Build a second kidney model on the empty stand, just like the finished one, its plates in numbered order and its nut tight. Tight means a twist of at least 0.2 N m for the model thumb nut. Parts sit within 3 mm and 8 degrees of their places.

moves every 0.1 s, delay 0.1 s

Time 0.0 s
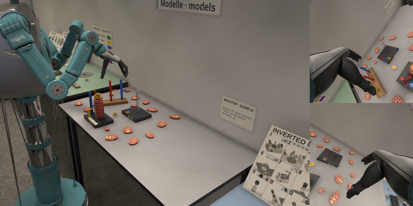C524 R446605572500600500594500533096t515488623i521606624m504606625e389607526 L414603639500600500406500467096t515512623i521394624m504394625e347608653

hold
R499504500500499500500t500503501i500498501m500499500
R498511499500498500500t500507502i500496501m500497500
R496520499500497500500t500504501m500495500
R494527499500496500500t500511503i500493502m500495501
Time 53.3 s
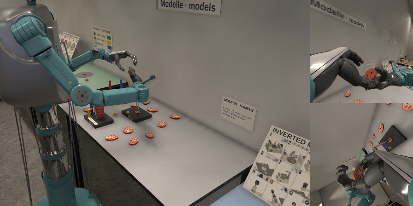C524 R469607588454446570515573566046t515515624i521577625m504574625e421605508 L462598600551551431415544471055t515489625i521419626m504418625e353613643

R499502503501497489500 L495501520504497503500
R496500506501496486500 L499505520506496504500
R495499507500496483500 L501507519506496505500i501499500m500499500
R495499507500497483500 L502508519506496505500
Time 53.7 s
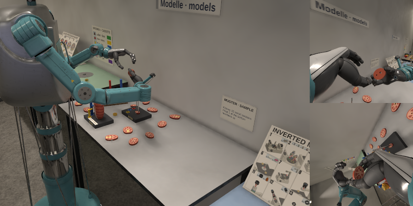C524 R467608590441456567525569568046t516515624i521577625m504574625e424603510 L461600608551559437414541470055t515489625i521418626m504418625e351612647

R496499507501496483500 L502509518507496504500t500501500
R495499507501495483500 L501509519507496504500i500499500
R495499507501495483500 L501508520506496505500m500499500
R495500506501496483500 L500507520506495505500
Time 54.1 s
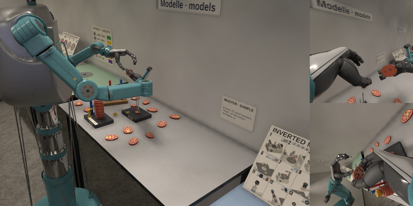C524 R465608592427471562537560571046t516515624i521577625m504574625e426601512 L462604617550568446413539468057t515489625i521417626m504417625e351611650

R496500506501495483500t499510499 L500507519506495505500t500501500i500499500m500499500
R496501506501495483500 L498507519505495505500
R497500506501495483500 L498506520505495505500t500501500i500498500m500499500
R497500505501494483500 L497506520505495505500t500501500i500499500
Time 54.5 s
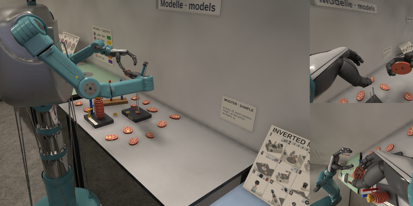C524 R463609595418490556546548575046t515515624i521577625m504574625e428599513 L461607626548575455413535465058t515490625i521416626m504417625e351610652

R497501505501494483500 L497505520505495506500t500502500i500499500m500498500e501495509
R498502505502494483500 L497506520505495506500e500495510
R498501505502494484500 L497506521505495505500i500499500
R498501505501493484500 L496507521505494505500
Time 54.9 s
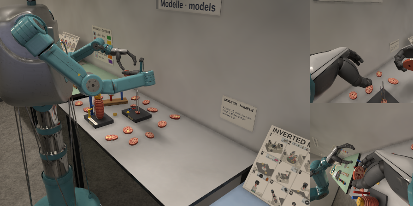C524 R462610596414508550549536579046t515515624i521577625m504574625e430597515 L460610633546581463413531461061t515491625i521416626m504415625e351609655

R499500504501493483500 L495506521505494506500t500501500i500498500m500499500
R500501504501493484500 L494505521504494506500i500499500
R500502503502493484500 L494504521504495505500t500501500i500499500
R500501503502493484500 L493505521504495506500t500501500
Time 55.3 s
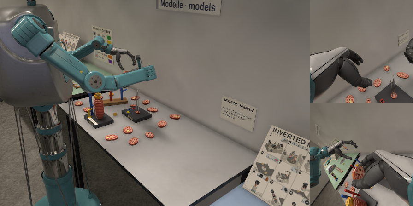C524 R461612598413530540547521586046t515515624i521577625m504574625e433594517 L457612644541587473415526455063t515492625i521414626m504414625e350607658

R500501503501493484500 L492504521504494506500t500501500i500499500m500499500
R501501503501492484500 L491504520504493505500t500501500
R502502502501492484500 L491504519503494505500t500502500i500498500m500498500
R502501502501492485500t502510499i499493499m501496499 L491504520503494506500i500499500
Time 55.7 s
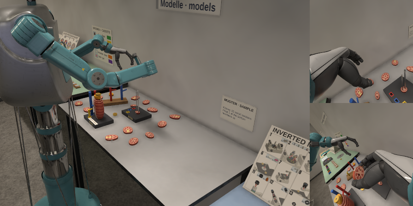C524 R462613599419550531541509591046t515515624i521577625m504574625e435591518 L453614653536591481417522449065t515493625i521413626m504413625e349606660

R502501502502492485500 L491504520503494506500i500499500
R502501502502491484500 L491503519503494506500
R503500502501491484500 L489503519503493506500t500501500i500499500
R504500502501491485500 L488502519503493505500
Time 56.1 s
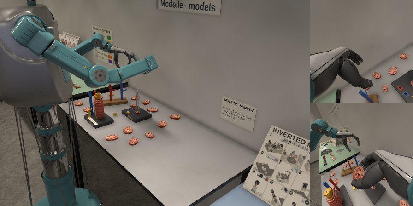C524 R463614599429567523530499596046t516515624i521577625m504574625e437589520 L449616662529595488420517442067t515494625i521412626m504412625e349605662

R504501502501491485500 L488502518502493505500t500501500i500499500m500499501
R505501501501491485500 L488502518502493506500
R506500501501491485500 L488501518502493506500t500501500i500499500m500498500
R506499501500490485500 L488501517502494505500
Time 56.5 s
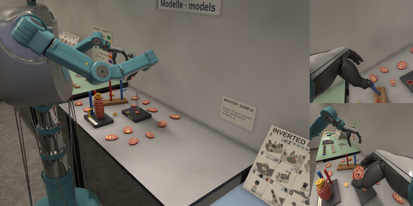C524 R465615599441579516517493598046t516515624i521576625m504574625e438586521 L444617669523597493425514436069t515495625i522411626m504411626e347604663

R505499501500490485500 L487500517501493505500t500502500i500498500
R505499501501490486500t499510499i499494499 L486500517501493506500
R506499501501490486500 L485500516501493506500
R507499501500490486500 L485501515501493505500
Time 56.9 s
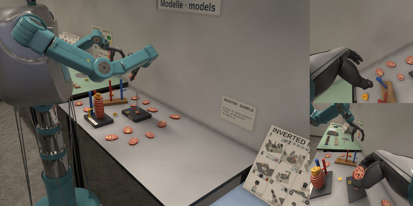C524 R469615600460591509498490599046t515515624i521576625m504574625e441582523 L437617677515599497431509428072t515497625i522410626m504410625e346602666

R507498501500489486500 L485501515501493505500t500501500m501499500
R507498501500489486500 L485500514501493505500
R508497501500489486500 L485499514501492505500t500501500i500499500m500498500
R509496501500489486500 L485500513501492505500m500499500
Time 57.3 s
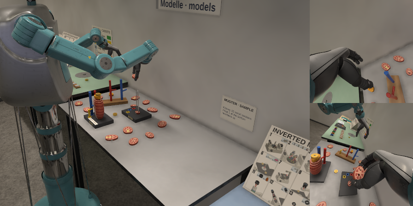C524 R473614600479598504481492598046t515515624i521576625m504574625e442579525 L430617683509600500439505421073t515497625i522409626m504409625e344601667

R509495501499489486500 L485500512500493505500t500501500i500499500m500499500
R507496501499491488500 L486500510500494505500e497495506
R506496501499493490500 L488500508500495504500
R505498500500494493500 L492500506500496503500
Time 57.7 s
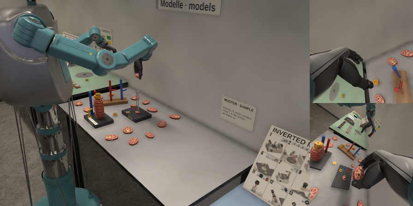C524 R477613600496600500466498594046t515515624i521576625m504574625e444576526 L424617688502600500447501416075t515498625i522409626m504408625e343599669

R503498500500496495500 L495500504
R502499500500498498500 L497499502500499501500
hold
L500500500
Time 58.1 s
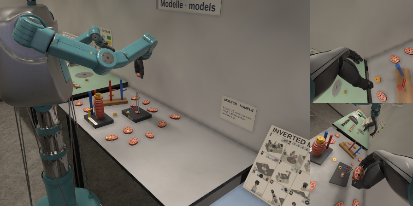C524 R478612600500600501463500593046t515515624i521576625m504574625e444575526 L423617689500600500448500414075t515498625i522409626m504408625e343599669

hold
B500500501
B501497510
B502491527
B504484544
B506480555
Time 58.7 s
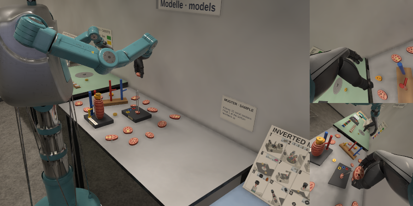C524 R477612605500600500458500591046t515515624i521576625m504574625e448575530 L417617690501600500453500412075t515498625i522409626m504408625e336599665

B506479559
B505480556
B504484545
B503490529
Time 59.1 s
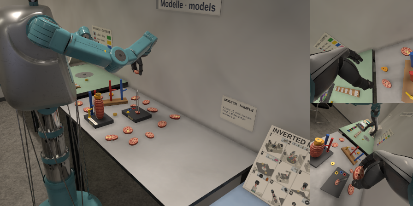C524 R472612617500600501443500582046t515515624i521576625m504574625e457575538 L399617690501600500469500405075t515498625i522409626m504408625e324599652

B501496511
hold
hold
hold
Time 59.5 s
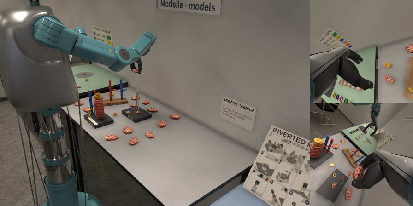C524 R471612619500600501440500580046t515515624i521576625m504574625e458575539 L395617690501600500473500404075t515498625i522409626m504408625e323599651

hold
hold
R500503500 L500503500e502506497
R500510500e498513502 L500510500e506517492
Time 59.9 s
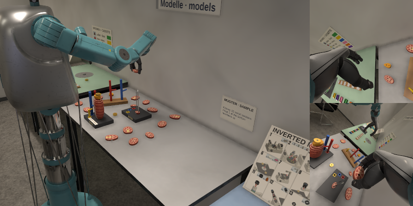C524 R471612619500600501440500580046t515515624i521576625m504574625e458575539 L395617690500600500472500404075t515498625i522409626m504408625e323600650

R500518500e497522503 L500518500e509528489
R500524501e497527503 L500524500e509533487
R500528500e497529502 L500528500e508533487
R500524500e498527502 L500525500e508530490
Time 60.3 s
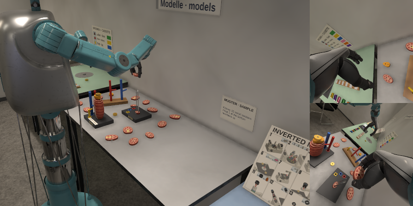C524 R471621619500600501440499580046t515515624i521576625m504574625e457586540 L395626690501600500472500404075t515498625i522409626m504408625e327613645

R500520500e500525501 L500521500e509529491
R500518500e501524501 L500517500e511528492
R500513500e502521501 L500512500e512526493
Re501511501 Le510516494
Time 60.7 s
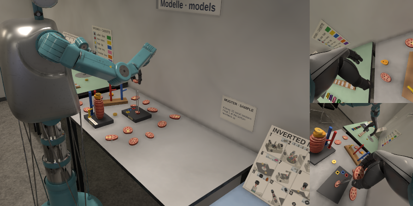C524 R471630619500600501440500580046t515515624i521576625m504574625e457596540 L395634690500600500473500404075t515498625i522409626m504408625e331624641

R500499500
hold
hold
hold
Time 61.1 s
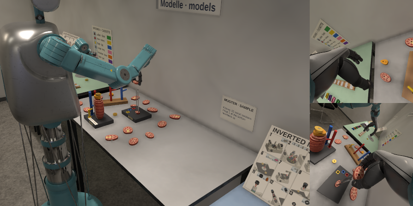C524 R471630619500600501440499580046t515515624i521576625m504574625e457597540 L395635690501600500472500404075t515498625i522409626m504408625e332626641

R500506500
R500511499t501510499i500494500m500496499
R501516499501501500500
R503519499
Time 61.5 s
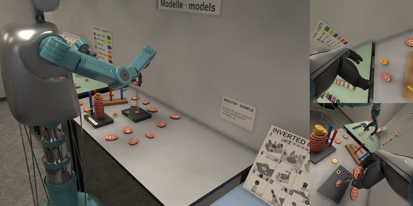C524 R471633619500600501440499580046t515515624i521577625m504574625e456599540 L395635690500600500472500404075t515498625i522409626m504408625e332626641

R502514499501501499500
R500507500
R500503500
hold
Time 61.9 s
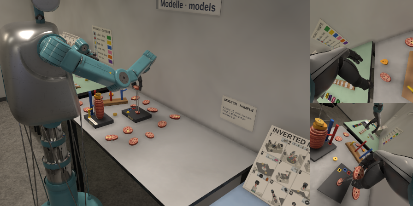C524 R472638618501600502441499581046t515515624i521577626m504574625e456600539 L395635690500600500472500404075t515498625i522409626m504408625e332626641

hold
R500499500
hold
R501501500500500501500
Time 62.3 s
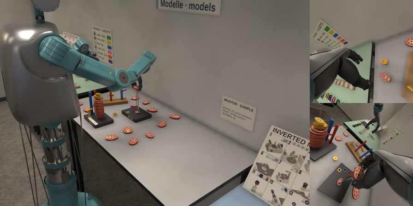C524 R472638618501600502441499581046t515515624i521577626m504574625e456600539 L395635690500600500472500404075t515498625i522409626m504408625e332626641

R502503500500500502500
R501503500
R500504500
R500505500
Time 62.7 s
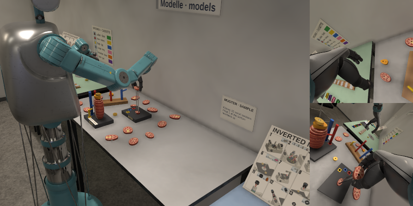C524 R472639618499600502441498581046t515515624i521577626m504574625e456600539 L395635690500600500472500404075t515498625i522409626m504408625e332626641

R500506500
R500506500
R500506500
hold
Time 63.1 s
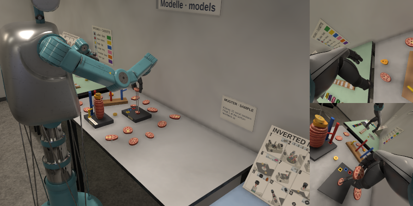C524 R472642618499600502441498581046t515515624i521577626m504574625e455600539 L395635690500600500472500404075t515498625i522409626m504408625e332626641

hold
hold
R500502500
R500505500499501501500
R500506500
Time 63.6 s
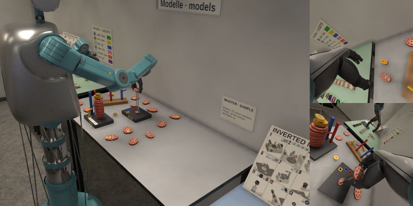C524 R472642618499600502441498581046t515515624i521577626m504574625e455601540 L395635690500600500472500404075t515498625i522409626m504408625e332626641

R500506500
R499505501
R499506500
R499506500
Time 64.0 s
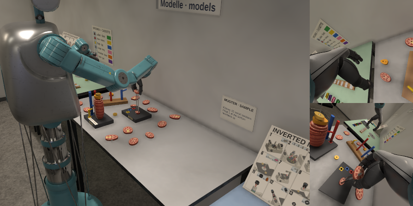C524 R472645619498600501442498581046t515514624i521576626m504574625e454601540 L395635690500600500472500404075t515498625i522409626m504408625e332626641

R500508500
R500510500e502499498
R500512500e502499498
R501514500
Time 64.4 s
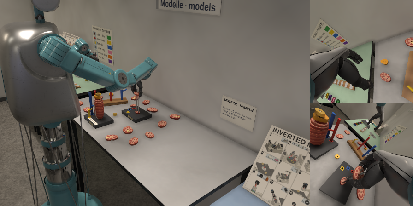C524 R472649618498600501442498581046t515514624i521576626m504574625e455601539 L395635690500600500472500404075t515498625i522409626m504408625e332626641

R500516500
R500515500
R500513500
R500509500e502498499
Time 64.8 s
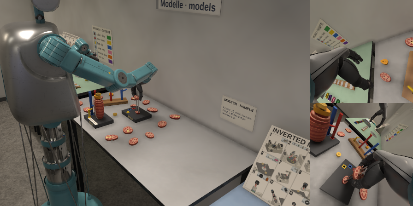C524 R472655618498600501442498581046t515515624i521576626m504574625e454601541 L395635690500600500472500404075t515498625i522409626m504408625e332626641

R500505500e504498498
R501502500e502498498
hold
hold
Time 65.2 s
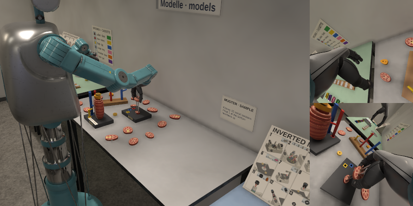C524 R472657618498600501442498581046t516515624i521576626m504574625e455601540 L395635690500600500472500404075t515498625i522409626m504408625e332626641

hold
Rt500505500i500497500m500498500
Rt500499500i500499500m500499500
Ri500501500m500501500
Rt500499500i500502500m500502500
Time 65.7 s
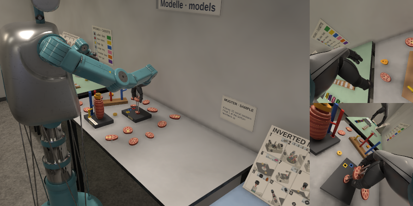C524 R473657618498600501442498581048t515513625i521577626m504574626e455601540 L395635690500600500472500404075t515498625i522409626m504408625e332626641

Rt500498500i500503500m500503500
Rt500497500i500503500m500503500
Rt500493500i500508500m500510500
Rt500490500i500511500m500513500
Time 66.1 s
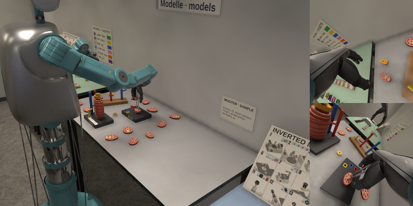C524 R473657618498600501442498581056t515509625i522582626m504579626e455601540 L395635690500600500472500404075t515498625i522409626m504408625e332626641

Rt500494500
hold
hold
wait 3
R500496500
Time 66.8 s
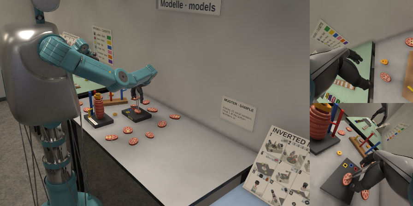C524 R473657618498600501442498581072t515503625i522591626m504590626e455601540 L395635690500600500472500404075t515498625i522409626m504408625e332626641

R500488500
R500478499
R499470499
R499463500
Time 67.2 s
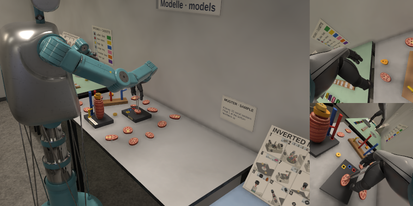C524 R472648618499600501442498581072t515503625i522591626m504590626e457600538 L395635690500600500472500404075t515498625i522409626m504408625e332626641

R501457500
R502456494500501500500
R500460485500505500500
R500473472500509501500
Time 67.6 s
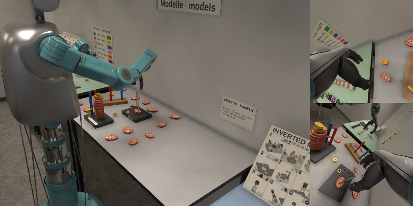C524 R473631616499600501444498583072t515503625i522591626m504590626e461598534 L395635690500600500472500404075t515498625i522409626m504408625e332626641

R500490461500513501500
R499505455500515501500t500499500m500501500 L500502500
R498513454500516500500 L501506500500499500500
R497518456499516500500t500499500m500502500 L501512500
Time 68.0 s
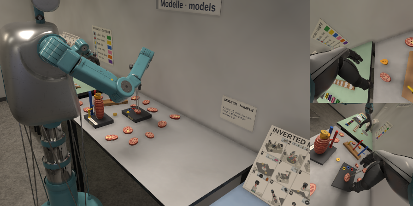C524 R472630598499600502463498593073t515503625i522591626m504590626e461607513 L395636690501600500473500404075t515498625i522409626m504408625e332626640

R497520458499516501500 L502518500500498500500
R499522459499516501500t500499500i500502500 L502522501500498500500
R500523459499516500500 L502525501500497500500
R500523460499516500500t500498500m500502500 L502527501500497500500
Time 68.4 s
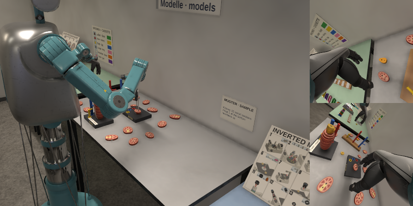C524 R472639580499600501487499599075t515502625i522592626m504592626e454614493 L396645690500600500476500403075t515498625i522409626m504408625e331628636

R499523460499516500500 L503528500500497500500
R499524461499515500500i500502500 L503529500500497500500t500499500i499500500m500501500
R500525462499515500500t500499500 L503529500500497500500t501495500i499503500m500502500
R500528464499514500500m500501500 L504529500500497500500t500499500i499500500m500501500
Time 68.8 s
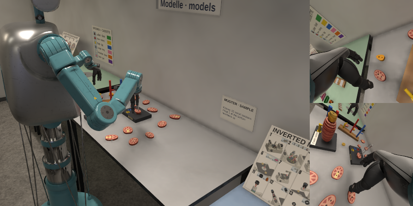C524 R471649563499600501510500600079t515500625i522594626m504593626e445616474 L397657690500600499480499402073t515497625i521409626m504409625e331630631

R500534468499512500500 L504529501501497500500t500501500i500499500
R500539473500509500500 L504528501500497500500i500499500
R500542478500506499500 L504527500500497500500
R500539482500505499500 L503524501500497499500
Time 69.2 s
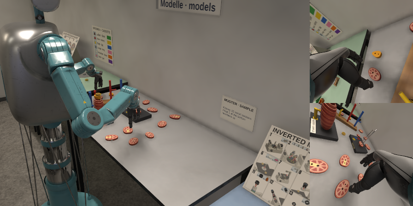C524 R471665551500600500524500597080t515499625i522594626m504594626e435616464 L399669691500600499485499401073t515497625i521409626m504409625e333631628

R499534485499504500500 L503520501500498499500
R499526488499503500500 L502516502500498500500
R499519492500502500500 L501512501
R500512495 L500508500
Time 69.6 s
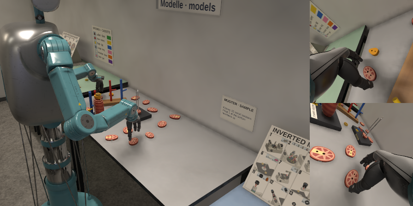C524 R471677546500600500528500596080t515499625i522594626m504594626e430617462 L400676691500600499488499401073t515497625i521409626m504409625e335632627

hold
R500501499
hold
hold
L499505501
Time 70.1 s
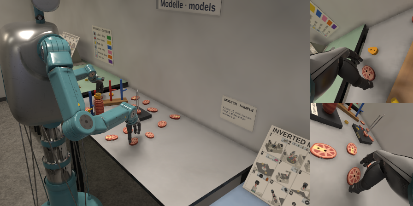C524 R471678545500600500529500596080t515499625i522594626m504594626e430617461 L400677691500600499488499401073t515497625i521409626m504409625e335632626

L499510501e498499501
L499512501e499499501
L499512500
L500509500
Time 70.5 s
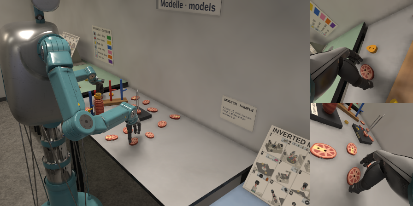C524 R471678545500600500529500596080t515499625i522594626m504594626e430617461 L399682692500600499488499401073t515497625i521409626m504409625e335632626

L500506500
hold
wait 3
L500501500
hold
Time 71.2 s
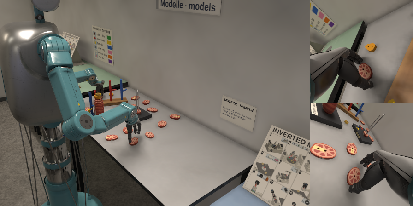C524 R471678545500600500529500596080t515499625i522594626m504594626e430617461 L399683692500600499488499401073t515498625i521409626m504409625e335632626

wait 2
Lt500497500i500504500m500505500
hold
Lt500496500m500505500
Lt500497500i500504500m500505500
